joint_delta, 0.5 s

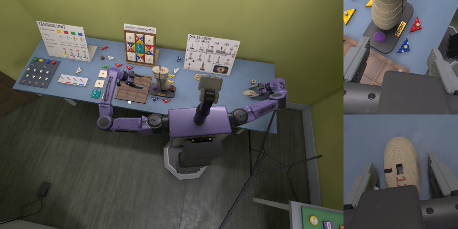R joints 98 76 35 53 14 -98 -102, 400 -559 22, 10 70 -71, 99 -15 -1, 78. L joints 81 91 105 103 -16 -98 -44, 442 349 248, 7 -70 -71, -100 -9 0, 89. Torso joints 746. Base. Camera -251 170 1331, 36 -2 -93, -8 -100 -1

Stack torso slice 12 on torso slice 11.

R492496500496507504493460 B500500500
